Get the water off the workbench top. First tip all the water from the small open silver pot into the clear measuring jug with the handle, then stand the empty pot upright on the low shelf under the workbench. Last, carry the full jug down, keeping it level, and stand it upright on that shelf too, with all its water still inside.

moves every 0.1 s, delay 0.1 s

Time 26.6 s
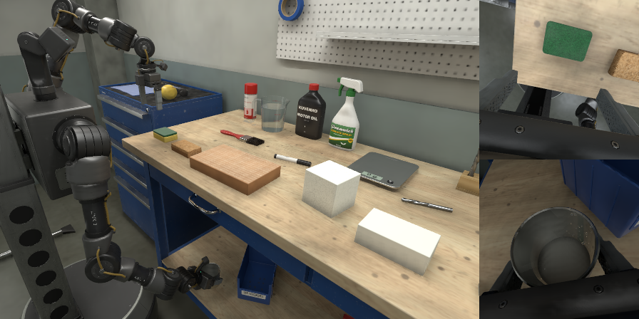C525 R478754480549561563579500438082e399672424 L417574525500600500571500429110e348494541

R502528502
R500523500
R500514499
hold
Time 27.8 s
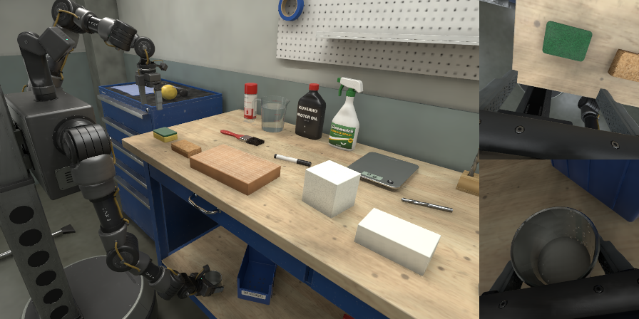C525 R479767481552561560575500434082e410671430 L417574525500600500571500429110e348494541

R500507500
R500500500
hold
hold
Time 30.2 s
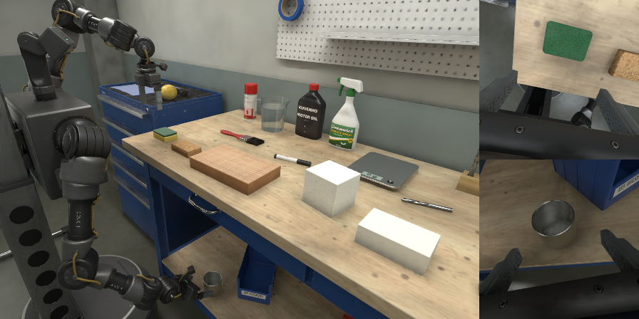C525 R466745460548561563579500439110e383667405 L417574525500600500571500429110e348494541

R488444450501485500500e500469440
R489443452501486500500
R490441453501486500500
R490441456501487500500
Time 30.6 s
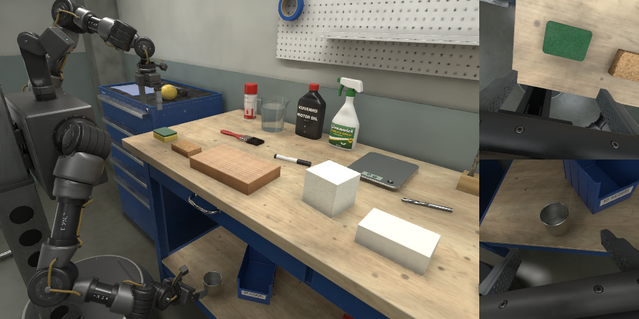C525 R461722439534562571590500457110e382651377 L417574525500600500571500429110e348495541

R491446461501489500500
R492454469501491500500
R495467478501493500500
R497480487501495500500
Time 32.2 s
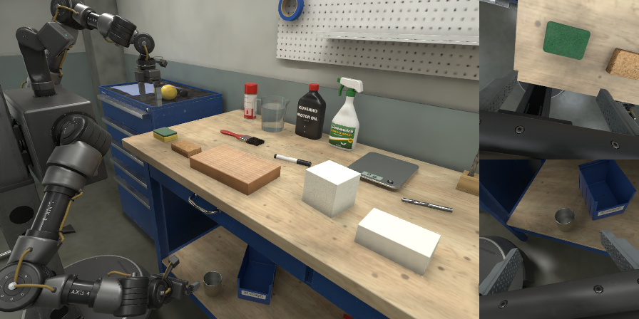C525 R457694422522561576596500472110e384630362 L417569524500600500571500429110e348488541

R500474500e500476499 L500474501e499476499
R500470500e499474498 L500471501e498475497
R500473500e500475499 L500473500e499476499
R500475500e500476500 L500474500e500476499
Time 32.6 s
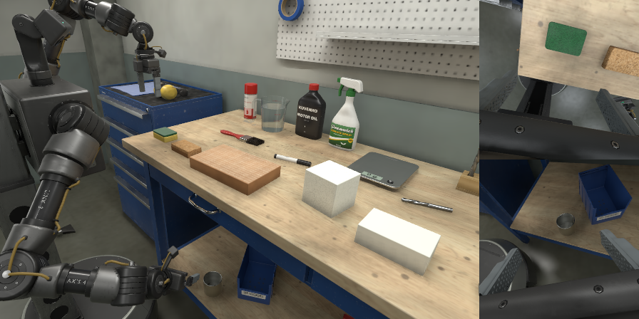C525 R457685422522561576596500472110e384623361 L417560525500600500571500429110e348482541

R500477500e500476500 L500477500e500476500
R500476500e500476500 L500477500e500476500
R499476500e500476500 L500477500e500476500
R500476500e500476500 L499476500e500476500
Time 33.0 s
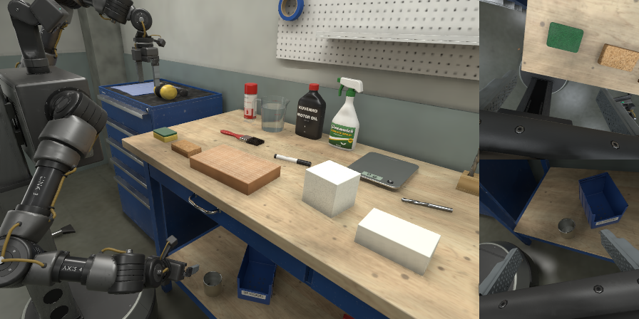C525 R457674422522561576596500472110e384612361 L417550524500600500571500429110e348470540

R500475500e500476500 L500475500e500476500
R500477500e500477500 L500476500e500476501
R500476500e500476500 L500476500e500476500
R500477501e500476500 L500477500e500476500
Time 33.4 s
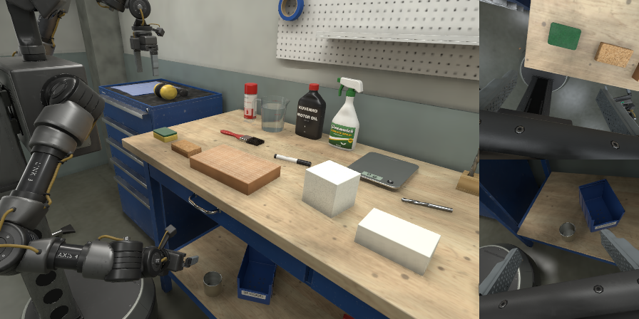C525 R457666422522561576596500472110e384605361 L417541524500600500571500429110e348463540

R500475500e500476500 L500475500e500476500
R499476500e500476500 L500476500e500476500
R500476500e500477500 L499477500e500476501
R500476500e500476500 L499476501e499476500
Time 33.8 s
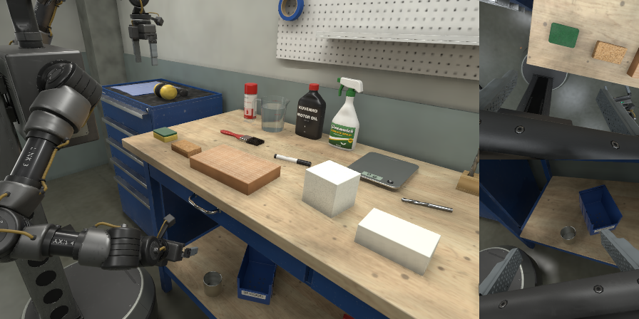C525 R457657422522561576596500472110e384596361 L417532524500600500571500429110e348454540

R500476500e500476500 L500476501e500476500
R500476500e500476500 L500476501e500476500
R500475500e500476500 L500476500e500476500
R500476500e500476500 L500476500e500476500
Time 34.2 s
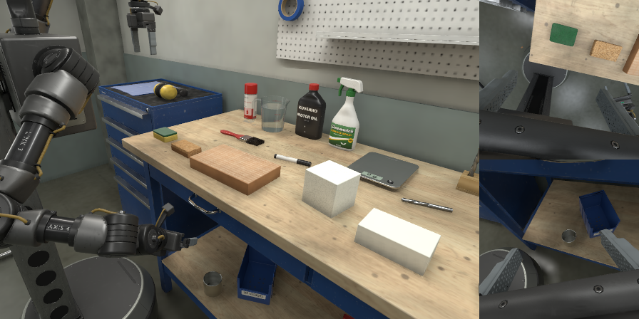C525 R457647422522561576596500472110e384584361 L417522525500600500571500429110e348443540

R499477501e500476500 L500477500e500476500
R499477501e500476500 L500477500e500476500
R500475500e500476500 L499475500e500476500
R500476500e500477500 L500476500e500477501
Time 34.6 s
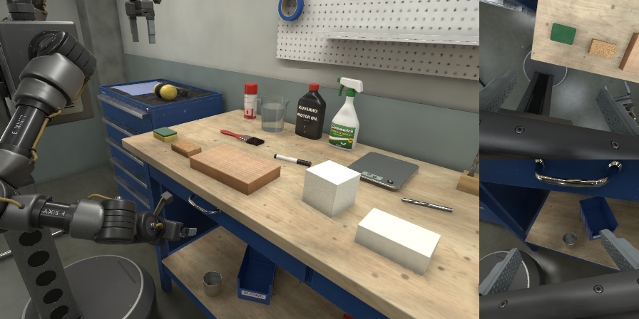C525 R457638422522561576596500472110e384575361 L417513525500600500571500429110e348434540

R500476500e500477500 L500476500e500477500
R500477500e500477500 L500477500e500477500
R500476500e500476500 L500476500e500476500
R500477500e500476500 L499477500e500476501
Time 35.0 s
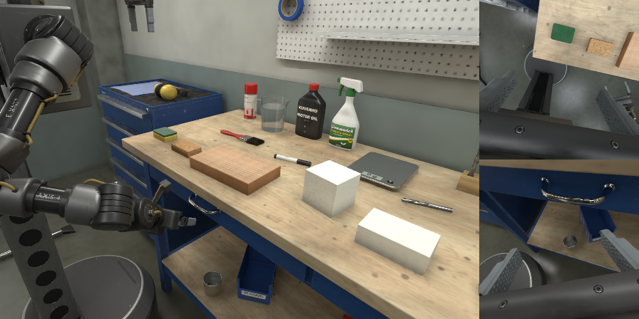C525 R457629422522561576596500472110e384566361 L417504524500600500571500429110e348425540

R500476500e500476500 L499476500e500476500
R500476500e500477500 L500476501e500476500
R500477500e500477500 L500477500e500477500
R500477500e500477500 L500477500e500477500
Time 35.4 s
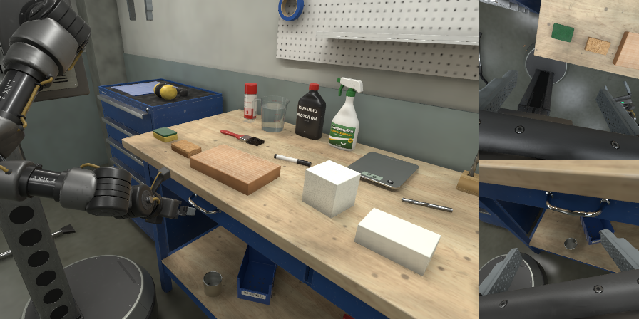C525 R457620422522561576596500472110e384557361 L417495525500600500571500429110e348416540

R500477500e500477500 L500477500e500477500
R500476500e500476500 L500476500e500476500
R499478500e500477501 L499478500e501476501
R499481501e501478502 L499481500e502477502
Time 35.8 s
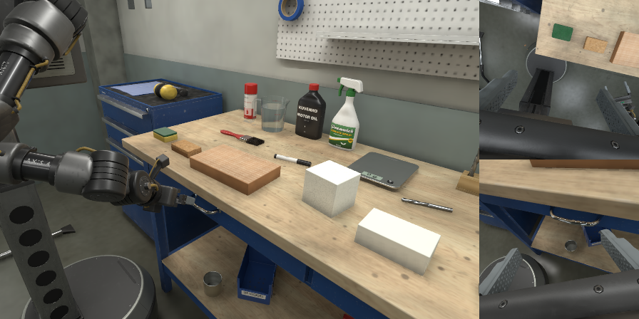C525 R457611422522561576596500472110e384548361 L417486524500600500571500429110e348407540

R500484501e501481502 L500485501e502480503
R500489500e501487501 L500489501e501486501
R500493500e500493500 L500493500e500493500
hold
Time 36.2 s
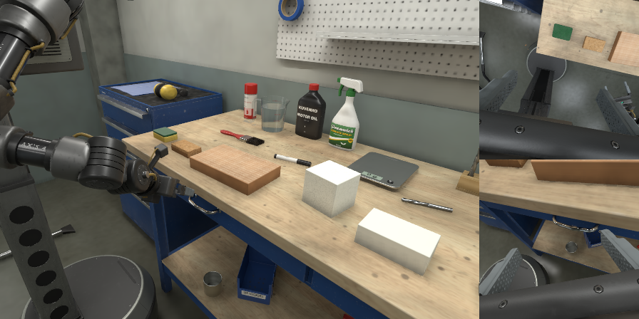C525 R457606422522561576596500472110e384543362 L417481525500600500571500429110e348401541

hold
hold
hold
R502492501500499500460
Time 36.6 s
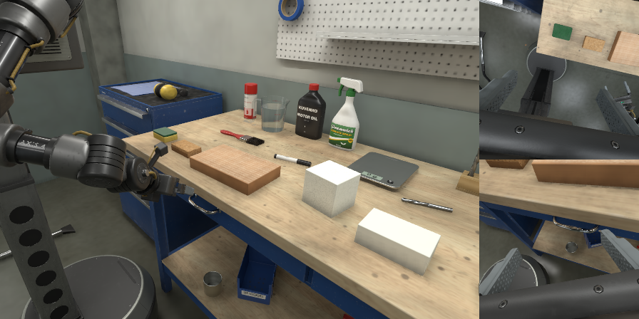C525 R457605422522561576596500472110e384543362 L417480524500600500571500429110e348401541

R504482503500499500460
R508464505500497500460
R511450507500496500460
R514438508500495500460
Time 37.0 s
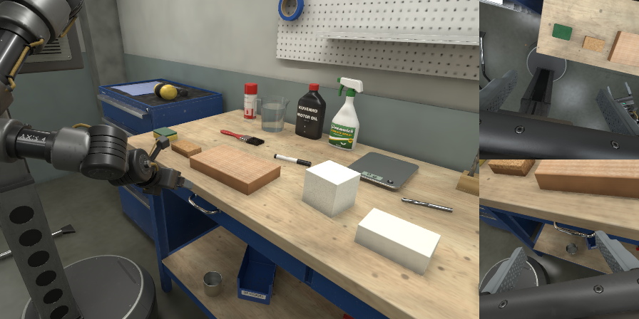C525 R459596423520561577597500475081e387539358 L417480524500600500571500429110e348401541

R516433510500494500472
R520433513500495500500
R525436518500496500500
R536445524500500501500
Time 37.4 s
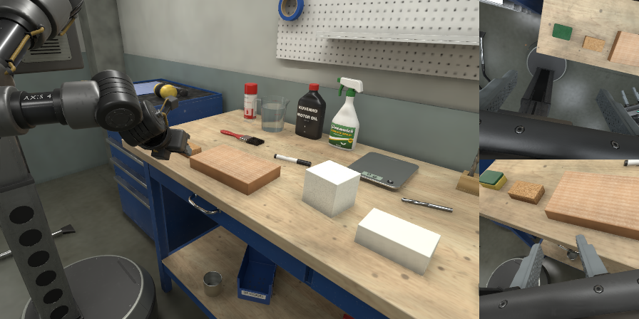C525 R464575427516562577598500480046e396531353 L417480524500600500571500429110e348401541

R545456531500503502500
R554472537500507502500
R559483540500509502500
R561491541499511501500
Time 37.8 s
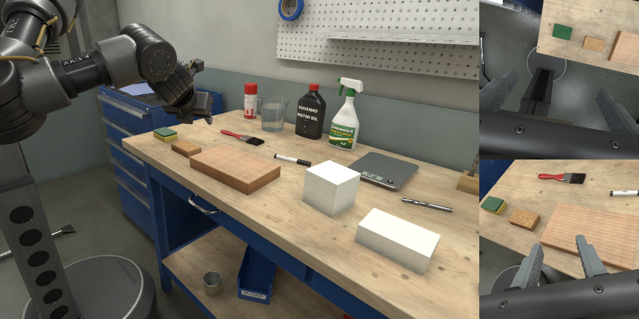C525 R483557440518563576597502476046e424525354 L417480524500600500571500429110e348401541

R561494541499512501500
R560496541499512502500
R559496541499512502500
R555496539499511502500
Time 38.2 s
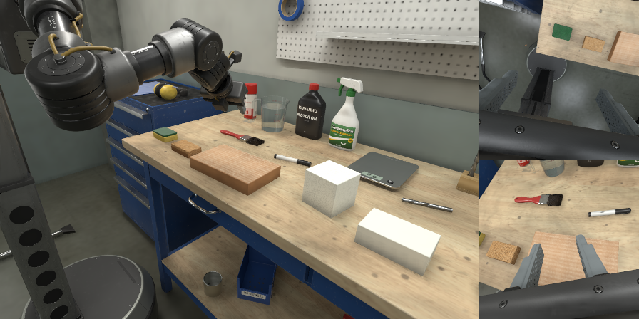C525 R503555453526564573593504464046e442522361 L417480524500600500571500429110e348401541

R549497537499511501500
R542498534499510501500
R534499531499510501500
R529499530499510501500e526510535
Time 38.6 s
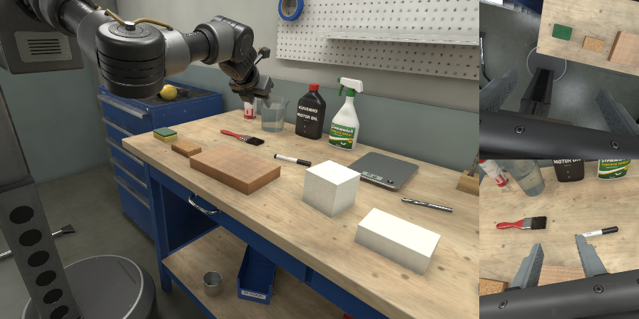C525 R524554470534566567587505450046e465510375 L417480525500600500571500429110e348401541

R526500533499510501500e521531544
R525502545499513502500e523539559
R523503558498516503500e526535573
R517504567498518503500
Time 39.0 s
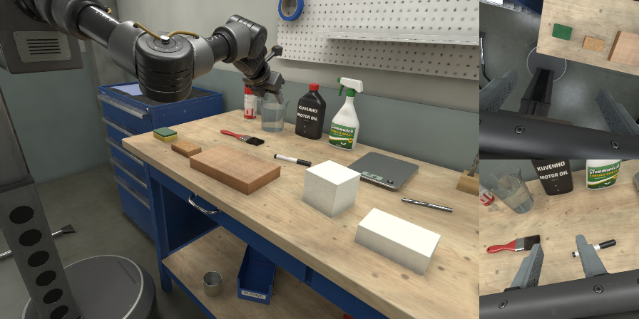C525 R534554483543568560577507437046e473522395 L417480524500600500571500429110e348401541

R509505571497519503500
R501506571497520503500
R495506571497520503500
R492507569498520503500
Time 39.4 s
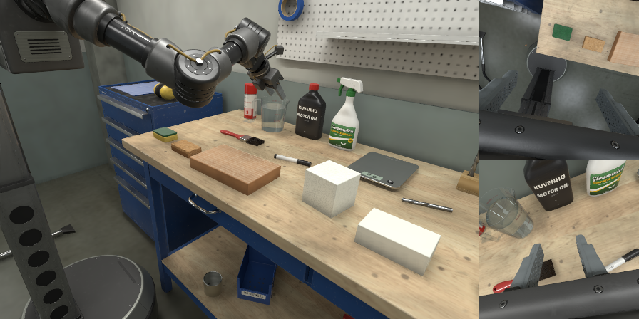C525 R537556509553572546559508420046e479529427 L417480525500600500571500429110e348401541

R491508569498520503500
R492508566498519503500
R492507562498518503500 L500500501
R493506547498514503500
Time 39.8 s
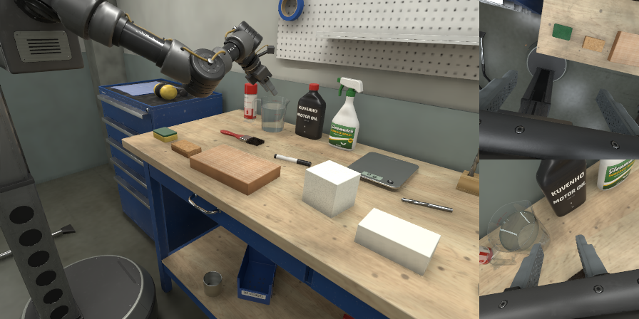C525 R535559532559574532540508409046e478529451 L417480524500600500571500429110e348401541

R494504532499510502500
R497502515
R498501505500502500500
hold
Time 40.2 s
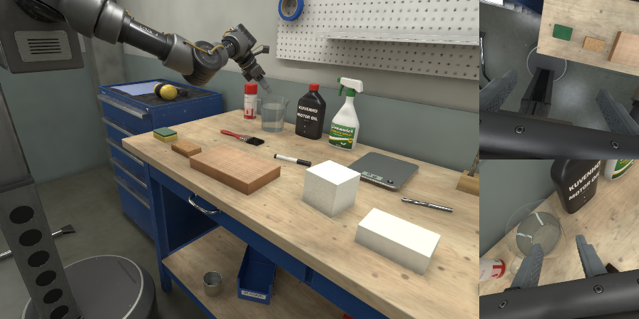C525 R533560546560577522526507404046e475526468 L417480525500600500571500429110e348401541

hold
hold
hold
hold
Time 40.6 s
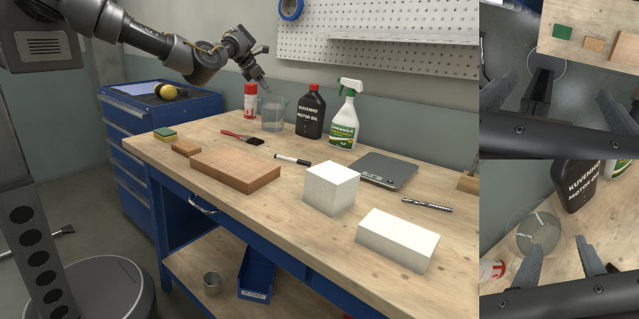C525 R533560546560577522526507404046e475526468 L417480525500600500571500429110e348401541

hold
R500500500
hold
hold
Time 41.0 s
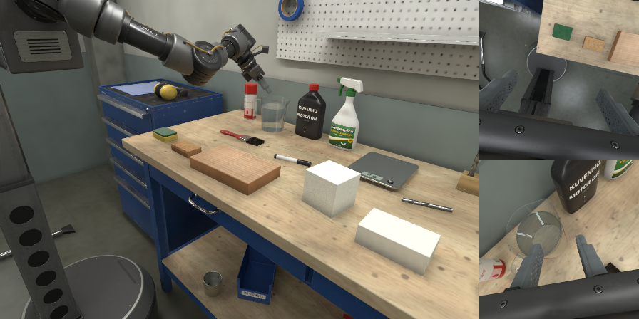C525 R533560546560577522526507404046e475526468 L417480525500600500571500429110e348401541

hold
R502504502
R506509502
R514517504
